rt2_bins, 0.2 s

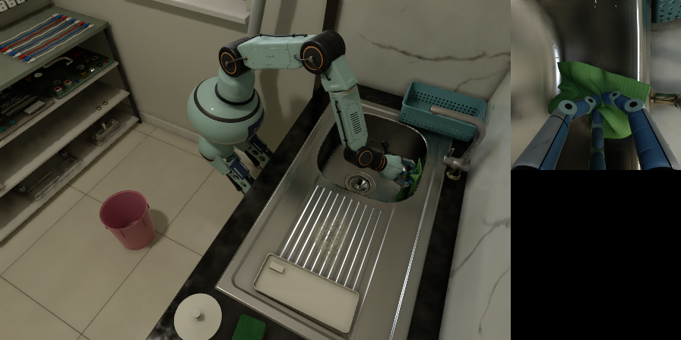R 673 -34 776, 73 46 -50, 68 -42 60, 6, tips 0 0 146, 10 12 148, -13 11 142. Base. Camera 543 -958 1714, -31 56 -77, 88 47 -1

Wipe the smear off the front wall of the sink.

0 128 127 121 128 128 126 230 128 128 128 128 128 128 128 128 128 128 128 128
